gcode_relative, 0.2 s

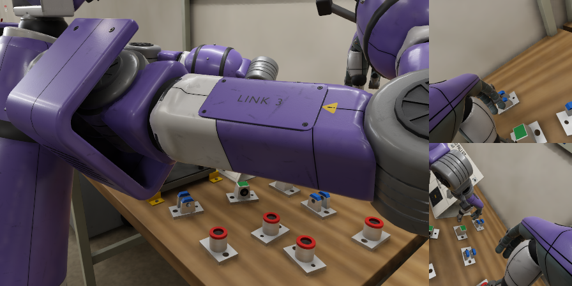R 400 -371 306, 0 0 -100, 95 30 0, 45, tips 15 17 124, 23 77 125, 6 77 125, -10 40 66. L 564 -185 126, -1 1 -100, -98 19 1, 50, tips 15 -14 125, 24 -79 125, 6 -79 126, -10 -40 66. Base. Camera -201 -508 451, 75 55 -36, 59 -81 0

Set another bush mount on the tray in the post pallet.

T1 G91 G1 X0.0 Y0.0 Z0.0 A0.0 B0.0 C0.0 S45.5
T2 G91 G1 X2.4 Y-2.0 Z-27.0 A-0.2 B0.0 C-4.3 S49.7
